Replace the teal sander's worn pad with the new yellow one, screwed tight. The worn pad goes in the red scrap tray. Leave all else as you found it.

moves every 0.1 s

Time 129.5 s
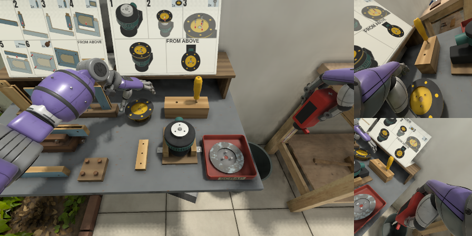C550 R590575315500600500478500598035t516521624i522571625m505572625r488564621e630529225 L462621364502600501425502433096t515530612i522377613m504376614r487376610e421572279 E500550

L500503499500500500500
hold
Ri498473491m500486496
L500500500t500503497i499497497m500497497r500497497
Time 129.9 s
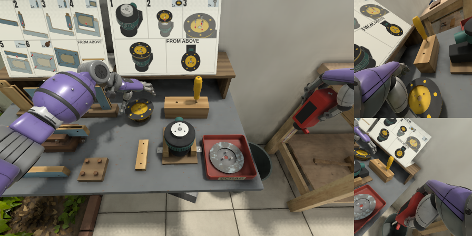C550 R590575315500600500478500598035t516521624i521571625m505572625r488564621e630529225 L462622364502600501425502433096t515530612i522376613m504376614r487376610e421572279 E500550

L499505500m500496497
L500511501r500497497
L500515500t500501499
L500516500
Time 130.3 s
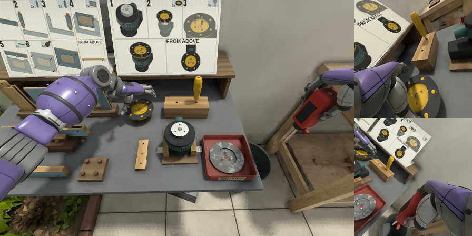C550 R590575315500600500478500598035t516521624i520572625m505572625r488564621e630529225 L462627364502600501425502433096t515533609i521374610m504372611r487372607e422573279 E500550

L500515500
L500512499
L500507499
hold
